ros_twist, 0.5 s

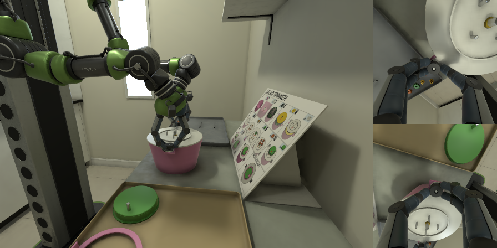R 562 -137 132, -4 -3 -100, -89 -45 5, 20, tips 0 -18 145, 12 19 147, -12 18 146. L 522 87 131, 3 4 -100, -62 -78 -5, 19, tips 0 19 144, 12 -17 145, -12 -19 146. Base. Camera 727 -580 336, -24 93 -29, 97 25 -1

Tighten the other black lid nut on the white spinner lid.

right_twist: {linear: {x: -0.003, y: 0.001, z: 0.000}, angular: {x: 0.00, y: 0.01, z: 1.58}}
right_gripper: {position: 0.026}
right_thumb: {thumb_x: 0.000, thumb_y: -0.006, thumb_z: -0.001}
right_index: {index_x: 0.000, index_y: 0.005, index_z: -0.002}
right_middle: {middle_x: 0.000, middle_y: 0.003, middle_z: 0.000}
left_twist: {linear: {x: 0.003, y: 0.000, z: 0.000}, angular: {x: 0.01, y: 0.01, z: 1.58}}
left_gripper: {position: 0.025}
left_thumb: {thumb_x: 0.000, thumb_y: 0.003, thumb_z: 0.000}
left_index: {index_x: 0.000, index_y: -0.007, index_z: 0.000}
left_middle: {middle_x: 0.000, middle_y: -0.003, middle_z: 0.000}
cmd_vel: {linear: {x: 0.000, y: 0.000}, angular: {z: 0.000}}
